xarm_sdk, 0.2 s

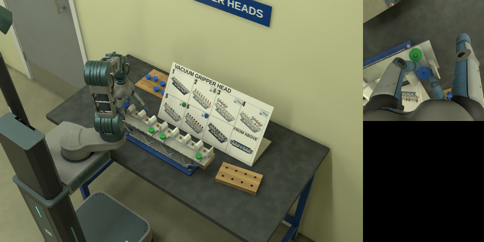R 380 -2 140, 0 0 -100, 93 37 0, 22, tips 0 -19 156, 105 0 153, 0 22 156, -105 0 153. Base. Camera -648 -1170 1579, 55 44 -71, 60 -80 -3
arm.set_servo_cartesian([379.7, -1.6, 140.1, 179.8, 0.1, 111.6])
arm.set_gripper_position(115)
arm.move_thumb(0.0, -19.2, 156.2)
arm.move_index(105.2, 0.0, 152.5)
arm.move_middle(0.0, 21.5, 155.9)
arm.move_ring(-105.1, 0.0, 152.6)
base.move(0.0, 0.0, 0.0)

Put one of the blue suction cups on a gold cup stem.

arm.set_servo_cartesian([379.0, -2.4, 133.0, 179.9, 0.1, 111.6])
arm.set_gripper_position(36)
arm.move_thumb(0.0, -0.2, 146.2)
arm.move_index(105.1, 0.0, 152.6)
arm.move_middle(0.0, -11.8, 134.4)
arm.move_ring(-105.0, 0.0, 152.7)
base.move(0.1, 0.0, 0.0)
